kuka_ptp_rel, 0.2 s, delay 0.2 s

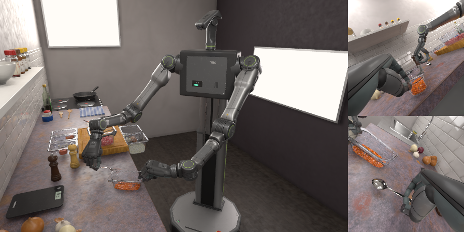R joints 23 31 77 43 -65 -21, 702 -436 36, 1 0 -100, 95 32 1, 0, tips 20 44 128, 23 62 129, 8 53 78, -12 50 69, -25 48 63. L joints 42 -7 36 88 -56 -98, 718 -144 63, 17 -69 -71, -24 67 -71, 0, tips 19 -45 148, 20 -65 149, 7 -53 74, -12 -51 67, -26 -50 60. Torso joints 942. Camera 1582 399 722, -87 -37 -32, -39 92 0

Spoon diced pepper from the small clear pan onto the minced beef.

R: PTP_REL {A1 0.37, A2 -0.03, A3 2.25, A4 -2.55, A5 -2.38, A6 1.50}
R: GRIP(0.5)
